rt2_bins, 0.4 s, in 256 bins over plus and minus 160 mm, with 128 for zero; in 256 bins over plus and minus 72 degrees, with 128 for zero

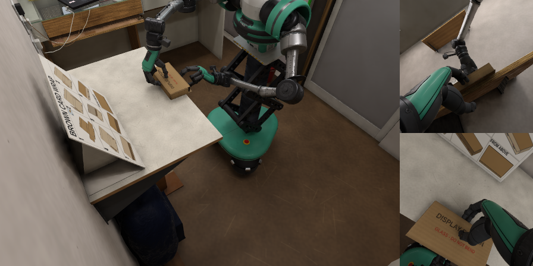R 614 74 987, -38 12 -92, 92 7 -37, 29, tips 15 24 124, 24 68 125, 6 67 125, -10 40 61, -21 40 56. L 502 71 934, 96 -15 -26, -25 3 -97, 55, tips 15 -12 125, 24 -82 126, 6 -82 126, -10 -40 66, -21 -39 59. Base. Camera 934 932 1694, -33 -55 -77, -86 52 -1

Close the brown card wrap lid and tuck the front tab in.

0 130 129 130 128 128 128 183 128 125 129 128 130 128 129 129 128 128 128 130 128 127 129 127 127 128 128 128 133 107 128 128 128 128 128 128 128 128 128 128 128 128 128 128 128 128 128 128
